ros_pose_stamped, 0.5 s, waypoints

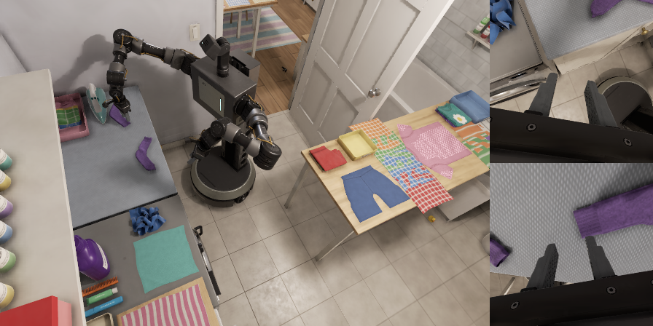R 505 -366 922, 3 4 -100, 1 -100 -4, 38. L 465 220 1070, 36 -35 -87, -80 -59 -9, 38. Base. Camera 924 897 2238, -45 -34 -83, -70 71 9
right_pose: {position: {x: 0.5055, y: -0.3664, z: 0.9220}, orientation: {x: -1.000, y: -0.002, z: -0.016, w: 0.020}}
right_gripper: {position: 0.0383}
left_pose: {position: {x: 0.4655, y: 0.2201, z: 1.0700}, orientation: {x: 0.857, y: -0.445, z: 0.248, w: 0.078}}
left_gripper: {position: 0.0382}
base: {forward: 0.0000, left: 0.0000, turn_left: 0.000}

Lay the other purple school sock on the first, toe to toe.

right_pose: {position: {x: 0.5158, y: -0.3907, z: 0.8954}, orientation: {x: -0.999, y: -0.047, z: -0.002, w: -0.013}}
left_pose: {position: {x: 0.4657, y: 0.2200, z: 1.0700}, orientation: {x: 0.857, y: -0.445, z: 0.248, w: 0.078}}
